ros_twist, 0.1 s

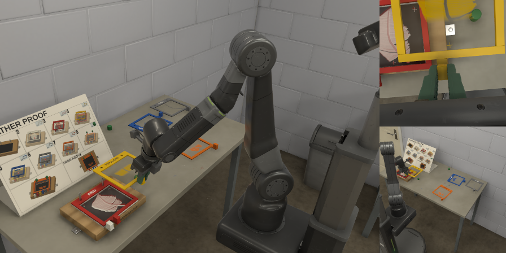R 435 205 114, 31 -1 -95, -3 -100 0, 13. Base. Camera -179 876 863, 47 -72 -51, -82 -57 6

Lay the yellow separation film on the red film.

twist: {linear: {x: -0.044, y: 0.232, z: -0.003}, angular: {x: 0.00, y: 0.00, z: 0.00}}
gripper: {position: 0.000}
cmd_vel: {linear: {x: 0.000, y: 0.000}, angular: {z: 0.00}}
